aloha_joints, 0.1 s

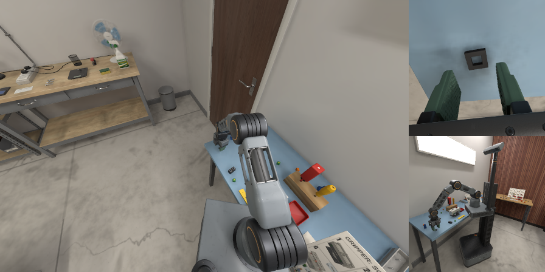R joints -18 59 83 0 38 68, 557 159 859, 0 0 -100, -77 -64 0, 46. Torso joints 594. Base. Camera 15 179 1617, 63 10 -77, 16 -99 0
[-0.310, 1.028, 1.450, -0.005, 0.665, 1.195, 0.49, 0.594, 0.000, 0.000, 0.000]

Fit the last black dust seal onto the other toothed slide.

[-0.302, 1.049, 1.434, -0.004, 0.660, 1.186, 0.49, 0.594, 0.000, 0.000, 0.000]
